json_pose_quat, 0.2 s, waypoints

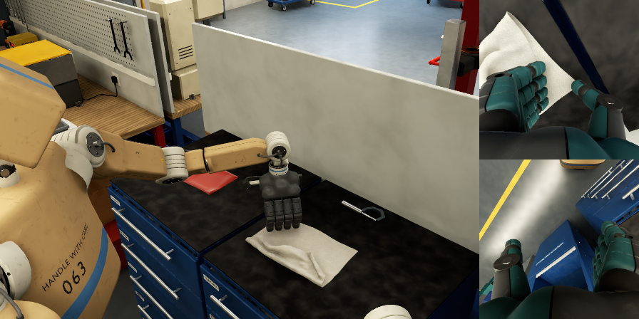R 660 -242 179, 0 0 -100, 0 100 0, 156, tips 0 -96 181, 43 93 184, 14 93 184, -14 93 184, -43 93 184. L 497 565 27, 1 -1 -100, -17 98 -1, 50, tips 0 39 180, 43 -36 183, 14 -36 183, -14 -36 183, -43 -36 183. Camera 521 -673 1001, -10 85 -52, 99 7 -7
{"right": {"position": [0.660, -0.242, 0.179], "rotation": [0.001, 0.000, -1.000, 0.001], "gripper": 0.156, "thumb": [0.000, -0.096, 0.181], "index": [0.043, 0.093, 0.184], "middle": [0.014, 0.093, 0.184], "ring": [-0.014, 0.093, 0.184], "little": [-0.043, 0.093, 0.184]}, "left": {"position": [0.497, 0.565, 0.027], "rotation": [0.004, -0.087, 0.996, -0.006], "gripper": 0.050, "thumb": [0.000, 0.039, 0.180], "index": [0.043, -0.036, 0.183], "middle": [0.014, -0.036, 0.183], "ring": [-0.014, -0.036, 0.183], "little": [-0.043, -0.036, 0.183]}}

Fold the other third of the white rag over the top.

{"left": {"position": [0.497, 0.564, 0.027], "rotation": [0.003, -0.087, 0.996, -0.008], "gripper": 0.051, "thumb": [0.000, 0.040, 0.180]}}
